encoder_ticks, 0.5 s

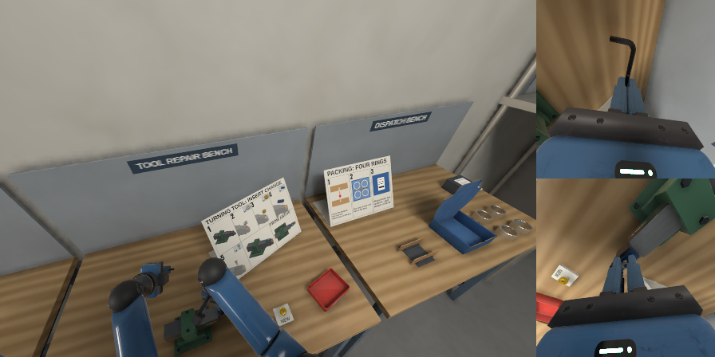R joints -51 23 83 0 -107 63, 386 166 96, -1 0 -100, 21 98 -1, 12. L joints 33 -8 119 18 -72 -115, 478 395 136, 68 9 -73, 72 9 68, 6. Torso joints 771. Base. Camera 116 4 860, 79 4 -62, 5 -100 0
1466,2309,2997,2050,833,2768,12,2424,1953,3404,2257,1233,737,6,771,0,0,2048

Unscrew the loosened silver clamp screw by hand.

1466,2311,2997,2049,834,2056,10,2424,1954,3403,2257,1234,736,0,771,0,0,2048
